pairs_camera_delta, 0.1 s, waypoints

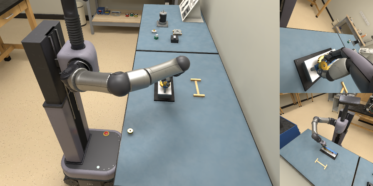R 133 -49 1064, 0 75 66, -33 -62 71, 19, tips 13 23 104, 20 55 105, 5 55 104, -9 36 47. Base. Camera 770, 0 -75 -66

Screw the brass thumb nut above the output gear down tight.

position x=+0 y=+0 z=+0 rotation rx=+0.2 ry=-29.3 rz=-26.1 grip=+7 thumb thumb_x=+0 thumb_y=-4 thumb_z=+0 index index_x=+0 index_y=+4 index_z=+0 middle middle_x=+0 middle_y=+4 middle_z=+0 ring ring_x=+0 ring_y=-1 ring_z=+1 | base forward=-1 left=+1 turn_left=+0.0
